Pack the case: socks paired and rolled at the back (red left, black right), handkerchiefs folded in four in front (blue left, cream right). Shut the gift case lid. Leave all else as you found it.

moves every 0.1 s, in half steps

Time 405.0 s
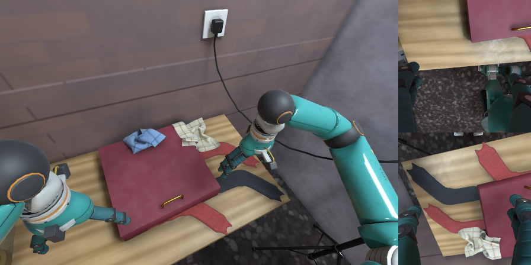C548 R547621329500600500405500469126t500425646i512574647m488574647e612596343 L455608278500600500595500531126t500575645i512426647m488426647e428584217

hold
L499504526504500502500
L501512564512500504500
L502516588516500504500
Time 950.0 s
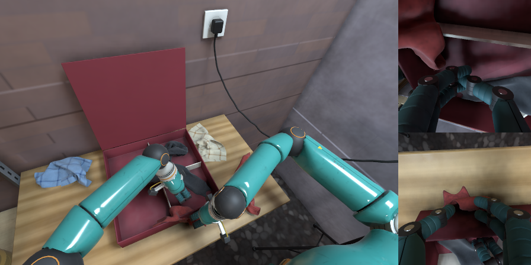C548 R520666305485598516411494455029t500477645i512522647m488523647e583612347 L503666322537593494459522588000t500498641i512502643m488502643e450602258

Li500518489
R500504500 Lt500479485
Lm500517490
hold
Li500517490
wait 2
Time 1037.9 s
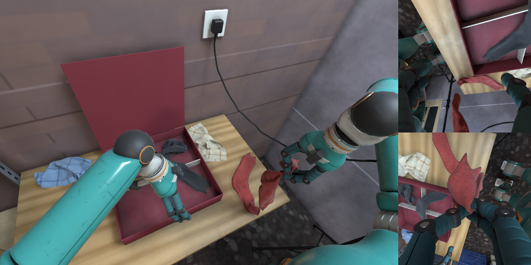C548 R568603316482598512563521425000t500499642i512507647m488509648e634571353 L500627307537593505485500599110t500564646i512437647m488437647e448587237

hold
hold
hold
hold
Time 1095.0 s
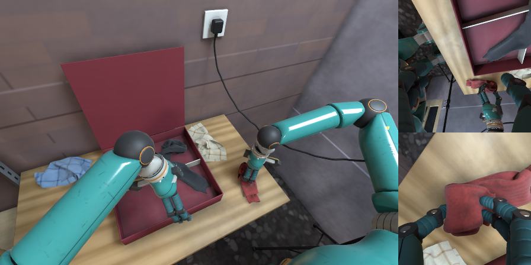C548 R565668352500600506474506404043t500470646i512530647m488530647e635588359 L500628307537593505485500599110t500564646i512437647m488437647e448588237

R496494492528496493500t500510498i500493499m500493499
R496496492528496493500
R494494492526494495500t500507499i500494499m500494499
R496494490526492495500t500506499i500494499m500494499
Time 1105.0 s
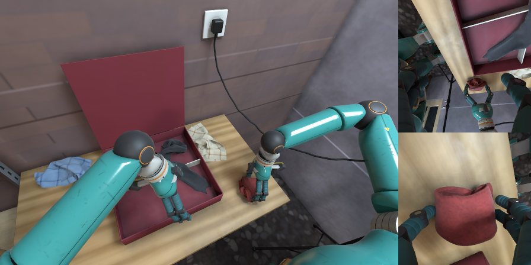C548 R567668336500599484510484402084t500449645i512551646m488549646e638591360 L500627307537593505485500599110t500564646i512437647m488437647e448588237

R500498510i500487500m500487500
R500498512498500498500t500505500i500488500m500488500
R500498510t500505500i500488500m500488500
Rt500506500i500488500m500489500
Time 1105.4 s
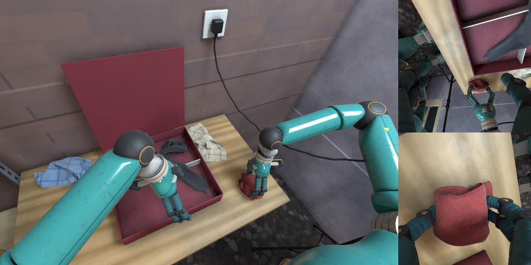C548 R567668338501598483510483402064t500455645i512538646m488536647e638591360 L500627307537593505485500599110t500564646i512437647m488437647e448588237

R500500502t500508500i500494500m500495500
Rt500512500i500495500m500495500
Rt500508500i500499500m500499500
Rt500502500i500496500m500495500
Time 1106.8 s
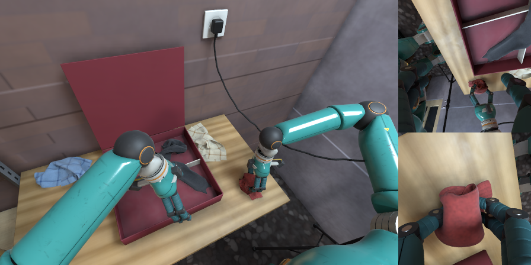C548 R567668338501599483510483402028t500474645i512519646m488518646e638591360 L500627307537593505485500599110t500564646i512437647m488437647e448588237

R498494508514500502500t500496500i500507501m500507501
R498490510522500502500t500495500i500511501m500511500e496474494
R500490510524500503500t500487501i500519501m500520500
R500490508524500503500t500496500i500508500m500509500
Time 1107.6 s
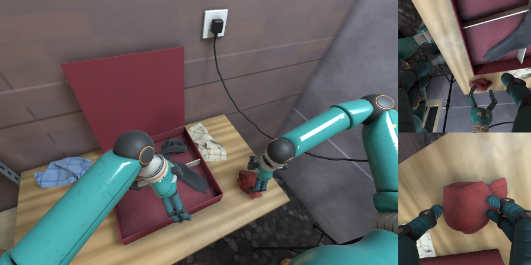C548 R566663342497599517510517402065t500458646i512540647m488540647e635583358 L500627307537593505485500599110t500564646i512437647m488437647e448588237

R498488504526500503500t500491500i500510500m500510500
R500490510524500503500t500494500
R500492520522504500500
R499492528518508500500
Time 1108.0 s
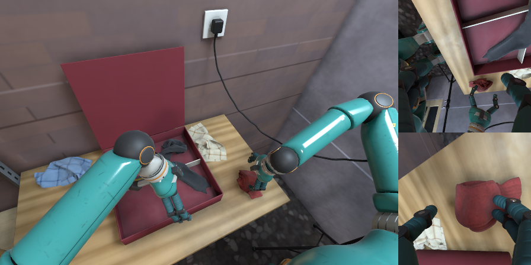C548 R566661346497593536508536407083t500450646i512550647m488550647e631581357 L500627307537593505485500599110t500564646i512437647m488437647e448588237

R497492530516508500500
R499494532512510500500
R503496534506514500500e500494498
R505500536502520500500
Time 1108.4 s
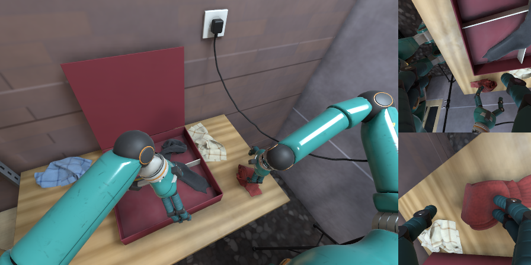C548 R566659354500591542499542409084t500449646i512550647m488550647e630580357 L500627307537593505485500599110t500564646i512437647m488437647e448588237

R505500536500522500500
R503500528500516500500
hold
hold
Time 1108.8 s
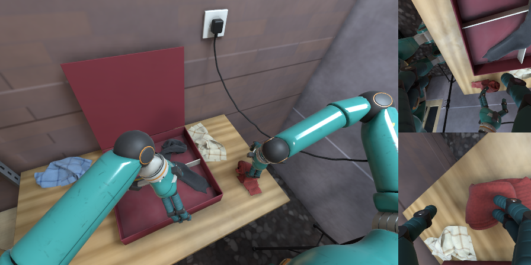C548 R567659358504591542490542410084t500449646i512550647m488550647e631580357 L500627307537593505485500599110t500564646i512437647m488437647e448587237

R500500500
hold
R500502500496500500500
R500510500484496502500
R498516500476492503500
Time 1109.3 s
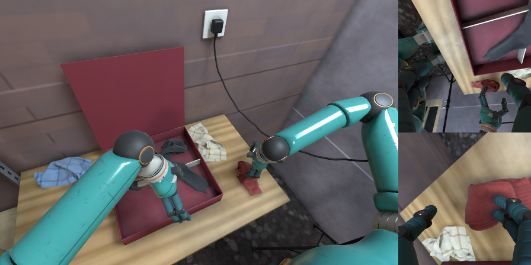C548 R567660358503593538491538408084t500449646i512550647m488550647e632581357 L500627307537593505485500599110t500564646i512437647m488437647e448587237

R498522502478494504500
R498524500484498502500
R494514486
R491504474498500500500
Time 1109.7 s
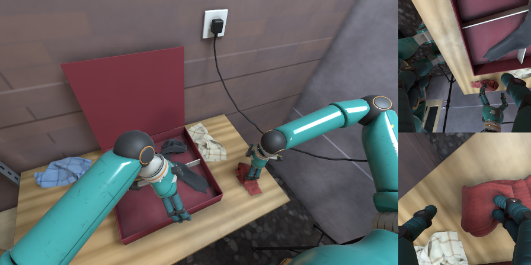C548 R566665357501597526493526404084t500449646i512550647m488550647e635585358 L500627307537593505485500599110t500564646i512437647m488437647e448587237

R489500466
R489500466
R489502466
R489502466
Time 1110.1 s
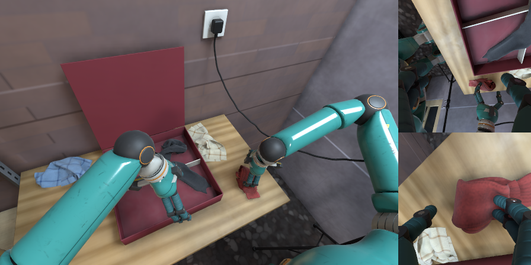C548 R564665350501597526493526404084t500449646i512550647m488550647e630584358 L500627307537593505485500599110t500564646i512437647m488437647e448587237

R489502466e472492497
R487502466e470492495
R489502468e472496495
R491502470
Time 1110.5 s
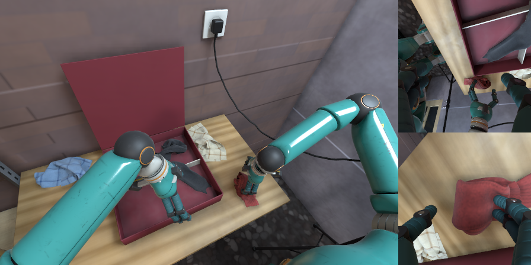C548 R561665342501597526493526404084t500449646i512550647m488550647e624583358 L500628307537593505485500599110t500564646i512437647m488437647e448588237

R494498482
hold
hold
hold
hold
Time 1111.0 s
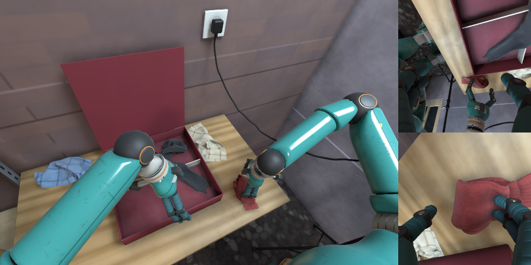C548 R561665340501597526493526404084t500449646i512550647m488550647e622583357 L500627307537593505485500599110t500564646i512437647m488437647e448587237

hold
R500490498506502500500
R502480496514504498500
R502476496516504498500
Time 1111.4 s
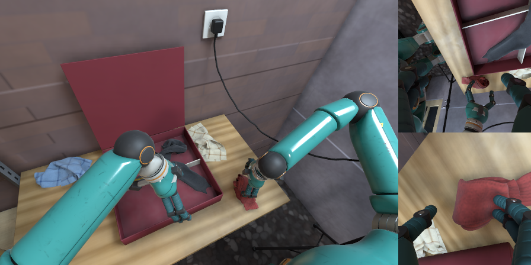C548 R561663340502595531492531405084t500449646i512550647m488550647e620581357 L500627307537593505485500599110t500564646i512437647m488437647e448587237

R502480498516506498500i500499500m500499500
R504488508512508498500
R508494520506508498500t500501500i500501500m500501500
R509498526504508500500t500505500i500499500m500498500
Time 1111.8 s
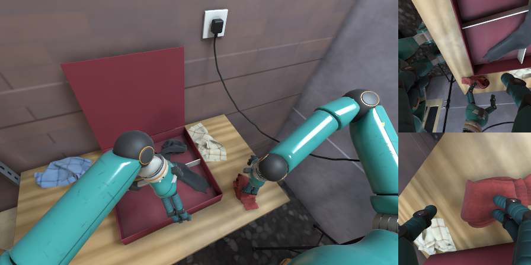C548 R562660342505592539487539409083t500450646i512550647m488550647e619579355 L500627307537593505485500599110t500564646i512437647m488437647e448587237

R509498528504510500500t500501500i500498500
R507498528504510498500t500502500i500498500
R507498526504510498500t500499500
R509498526504510500500t500502500i500499500m500498500
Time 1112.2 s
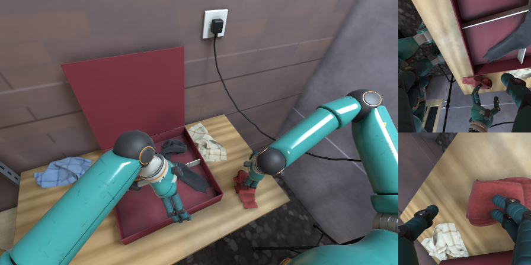C548 R564659348508591541481542411080t500452646i512548647m488548647e621579356 L500627307537593505485500599110t500564646i512437647m488437647e448587237

R511498526502510500500t500501500i500498500
R511500526500510500500t500502500m500498500
R511502528500510500500t500501500
R511502528500510500500t500502500i500499500m500498500e514498500
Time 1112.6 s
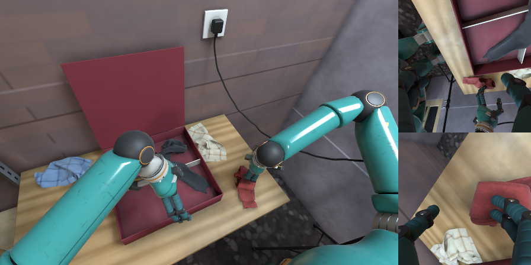C548 R567659354511591541473542413076t500453646i512547647m488547647e624580357 L500627307537593505485500599110t500564646i512437647m488437647e448587237

R513502526500510500500t500501500i500499500
R511502526500510500500t500502500i500498500m500498500
R511504524500508500500t500500499
R511502524500508500500t500502500i500498500m500498500
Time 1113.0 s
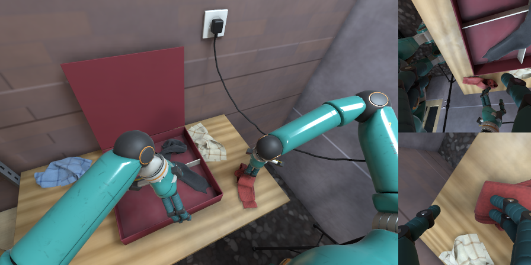C548 R569660360514591539468542415073t500455645i512545647m488545647e628580357 L500627307537593505485500599110t500564646i512437647m488437647e448587237

R511500524500508500500t500501500m500499500
R512500522500508500500t500500501
R510502520500506500500t500499500
R506502514500504500500
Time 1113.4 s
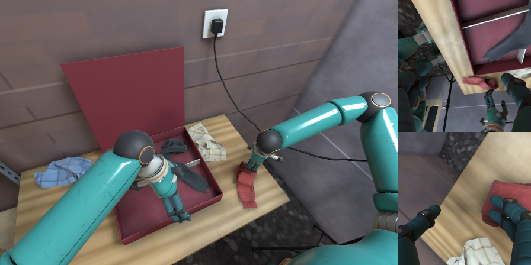C548 R572660364516591538463542417072t500455646i512544647m488544647e630581357 L500627307537593505485500599110t500564646i512437647m488437647e448587237

hold
hold
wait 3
R498498500
hold
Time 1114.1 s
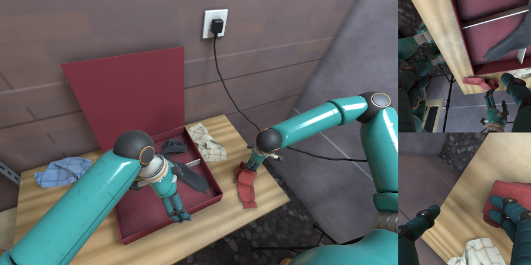C548 R571660365516591538463542417073t500455645i512544647m488544647e631581357 L500627307537593505485500599110t500564646i512437647m488437647e448587237

hold
hold
R498480498492496504500t500501500
R494464492484492508500t500505500i500497500m500497500
R490472478486490506500i500496500m500495500
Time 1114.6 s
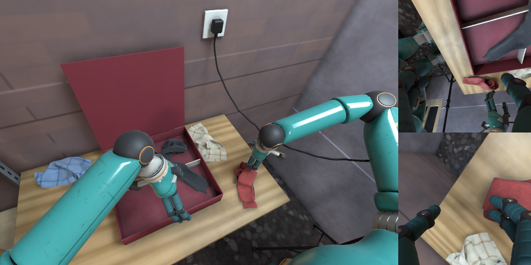C548 R571656364513593533464536414071t500456645i512544647m488544647e634580357 L500627307537593505485500599110t500564646i512437647m488437647e448587237

R485490464492488502500t500505500i500496500
R479498456496488500500t500504500i500495500m500495500e480490498
R479500456496488502500t500505500i500495500m500495500e478490496
R481500458496488502500t500504500i500495500m500495500
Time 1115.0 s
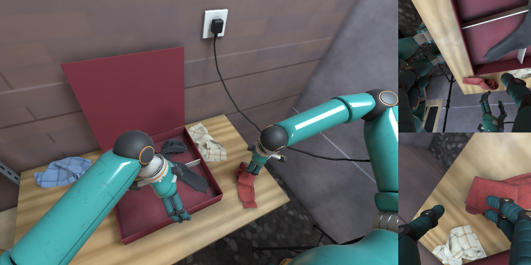C548 R567655355509595530472531409059t500462645i512538647m488538647e631578356 L500627307537593505485500599110t500564646i512437647m488437647e448587237

R481500458494488502500t500502500i500498500m500498500
R481500458494488502500t500506499i500495499m500495499
R481502458496488500500t500505500i500494500m500495500
R481500456496488500500i500495500m500495500
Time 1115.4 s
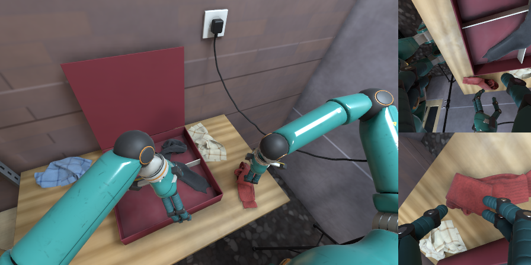C548 R563655346505596528480528406049t500467645i512533647m488533647e626577356 L500627307537593505485500599110t500564646i512437647m488437647e448588237

R483498460496490502500t500502500i500498500m500498500
R489498474496494502500t500507499i500495499m500495499
Rt500501500i500499500m500499500
Rt500499500
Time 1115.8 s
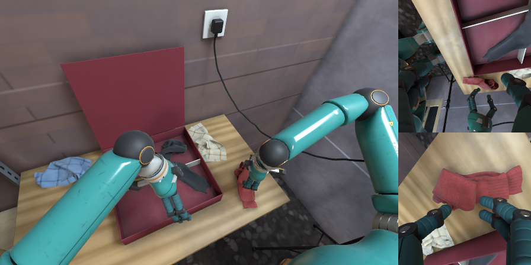C548 R560654340503597525484526405041t500471645i512529646m488529646e623577355 L500627307537593505485500599110t500564646i512437647m488437647e448588237

hold
hold
hold
R500514502506506498500t500501500i500498500m500499500
R500528504510514498500t500505499i500496499m500496499
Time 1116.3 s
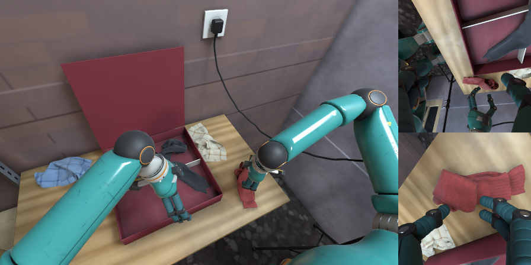C548 R560656340504596527483527405043t500469645i512530647m488530647e622578355 L500627307537593505485500599110t500564646i512437647m488437647e448588237

R500534504510516498500t500504501i500495500m500495500e468506499
R500536504510514496500t500504501i500495500m500495500
R498538498510510498500t500501500i500499500m500499500
R498540496510504498500t500504499i500497499m500497499
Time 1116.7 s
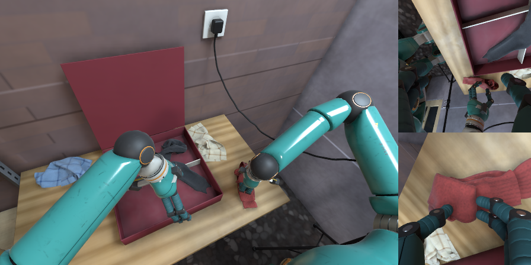C548 R560665341509593534473536410034t500474645i512525646m488525646e615580355 L500627307537593505485500599110t500564646i512437647m488437647e448587237

R500526500t500504500i500497500m500497500
R502512504t500508500i500491500m500492500
R502504504t500511501i500489501m500489501
R500504502t500507500i500492500m500492500
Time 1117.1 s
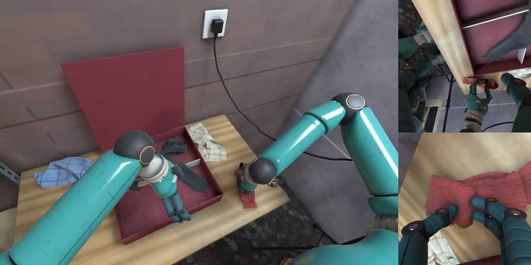C548 R560667341509593536474537411016t500484646i512516647m488516647e613582356 L500627307537593505485500599110t500564646i512437647m488437647e448587237

Rt500504499i500497499m500497499
Rt500507497i500494498m500495498
Rt500509497i500493498m500494498
hold
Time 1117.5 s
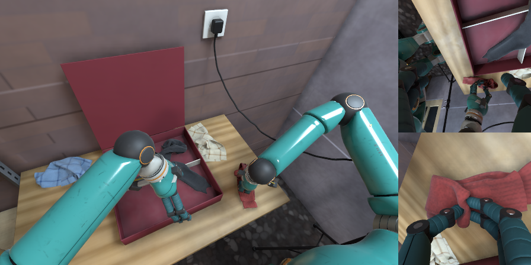C548 R560668341509593536474537411002t500491643i512510645m488511645e613582356 L500627307537593505485500599110t500564646i512437647m488437647e448587237

Rm500496499
R500500498t500503499i500497499m500497499
hold
Rt500503499
R500498502m500497500
R500486504496500500500
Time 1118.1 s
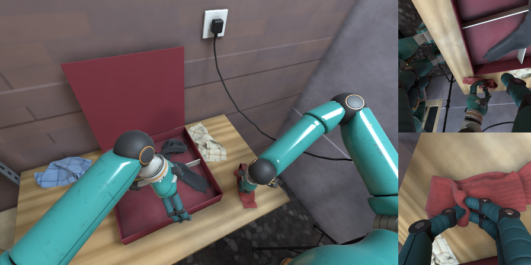C548 R560668341509593536474537411000t500493643i512509645m488509645e613582356 L500627307537593505485500599110t500564646i512437647m488437647e448587237

R502472506492500502500i500497499
R504468508492500504500t500504499m500497499
R504472508492500502500
R502482504i500496499
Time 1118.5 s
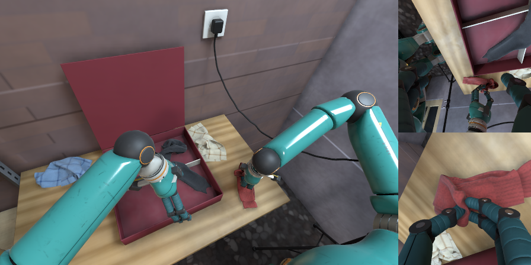C548 R561661342508595530473531409000t500493644i512509645m488508645e619580356 L500627307537593505485500599110t500564646i512437647m488437647e448587237

R500494502
Rt500504498m500496499
hold
R502498502498500502500t500505498
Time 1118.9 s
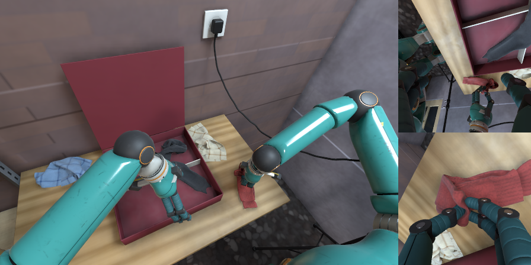C548 R561661343508595530473531409000t500493644i512508645m488508646e619580356 L500627307537593505485500599110t500564646i512437647m488437647e448587237

R508488512492506504500
R515476522486512504500i500496499
R519472528484514506500
R519474528482512506500
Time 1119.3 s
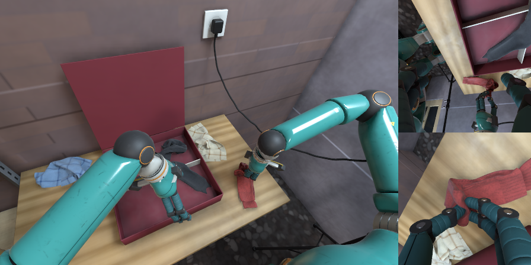C548 R563656346507598521466522409000t500493644i512508646m488508646e628579357 L500627307537593505485500599110t500564646i512437647m488437647e448587237

R519482530482512508500e552500499
R519490534484512508500
R519496536484510508500i500495498
R519498534484510508500
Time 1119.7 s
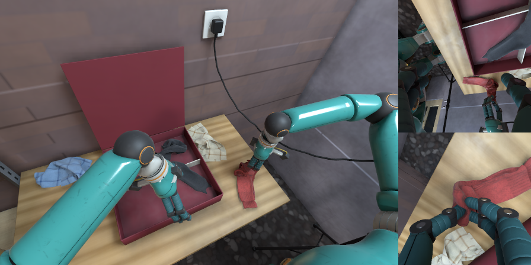C548 R568654354502600506457506410000t500493644i512508646m488508646e639581357 L500627307537593505485500599110t500564646i512437647m488437647e448587237

R521496536484512508500
R521496536484510508500
R521506532484508508500
R519516530486508510500
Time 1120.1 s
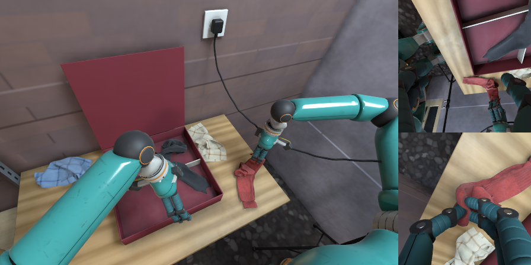C548 R572654361496600493450492414000t500493644i512508646m488508646e648584357 L500627307537593505485500599110t500564646i512437647m488437647e448587237

R519520532486508510500
R519520532484508510500
R521520530484508510500
R521520530486508510500
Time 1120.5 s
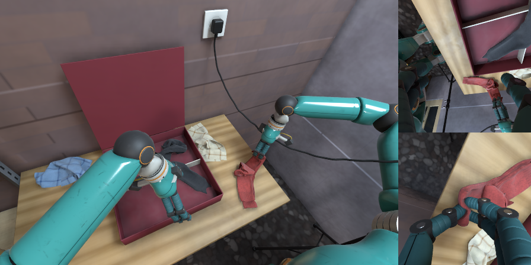C548 R577659368487598482446478419000t500493644i512508646m488508646e654589356 L500627307537593505485500599110t500564646i512437647m488437647e448587237

R517526526486506510500
R515534522486504510500
R515538522486504512500e510520500
R516534520486504510500
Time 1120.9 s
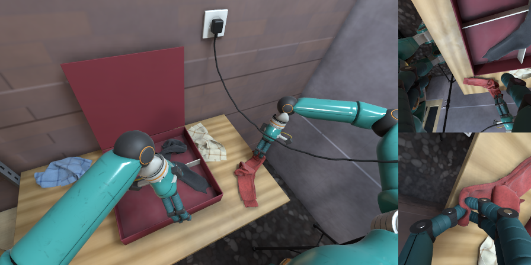C548 R580666373479594472446465424000t500493644i512508646m488508646e657594356 L500628307537593505485500599110t500564646i512437647m488437647e448587237

R510520512492504506500
hold
R500500498500500500500
hold
R500502500
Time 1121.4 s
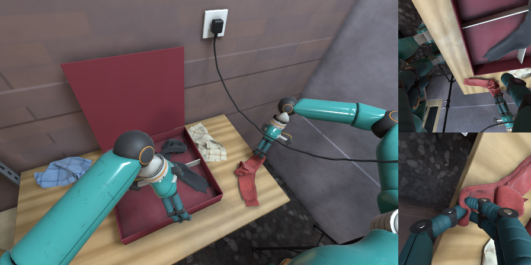C548 R581667374477593470445462425000t500493644i512508646m488508646e658596356 L500627307537593506485500599110t500564646i512437647m488437647e448588237

R498508500
R498514498i500496498
R498510498t500500499i500499499m500499499
R498504500t500493501i500506500m500506500
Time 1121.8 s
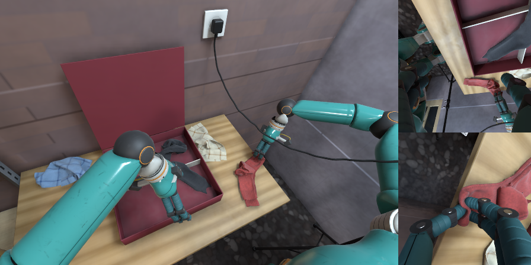C548 R580669373477593470445462425000t500493644i512508646m488509646e658597357 L500627307537593505485500599110t500564646i512437647m488437647e448588237

R500502500t500488502i500510501m500510501
Rt500488502i500511501m500510501
Ri500507501
Ri500503500
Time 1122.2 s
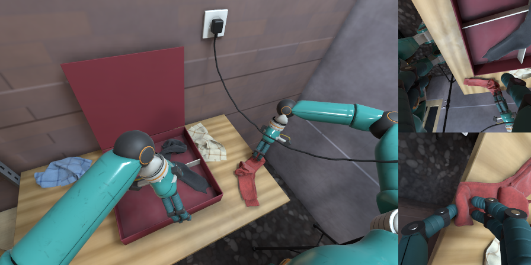C548 R580670373477593470445462425019t500482645i512518646m488517646e658597357 L500627307537593505485500599110t500564646i512437647m488437647e448588237

Rt500499500m500501500
R500498500t500496500i500504500m500504500
R498484498t500493500i500507500m500507500
R498472496
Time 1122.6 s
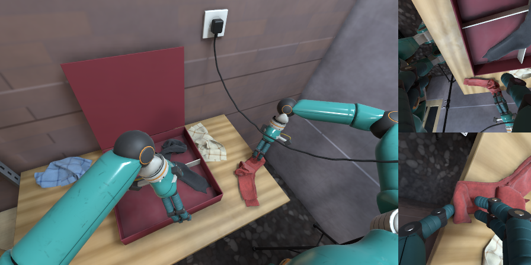C548 R580667373477593470445462425031t500475646i512523646m488523647e658596357 L500627307537593505485500599110t500564646i512437647m488437647e448588237

R498480498
R500494500
R500500500
hold
hold
